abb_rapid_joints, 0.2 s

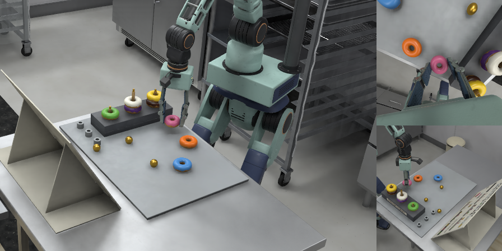R joints -1 19 -4 122 2 40 -29, 428 -17 59, 0 0 -100, 43 -90 0, 50. Torso joints 343. Base. Camera 1871 941 1098, -72 -45 -52, -57 81 9
MoveAbsJ [-0.9,19.0,-3.8,121.5,2.0,39.5,-29.5], vmax, fine, tool0;
g_MoveTo 50.5;
Set_torso [343.2];
Set_base [0.0,0.0,0.0];

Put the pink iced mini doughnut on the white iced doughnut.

MoveAbsJ [-1.0,15.8,-3.9,120.1,1.6,44.1,-29.1], vmax, fine, tool0;
g_MoveTo 49.8;
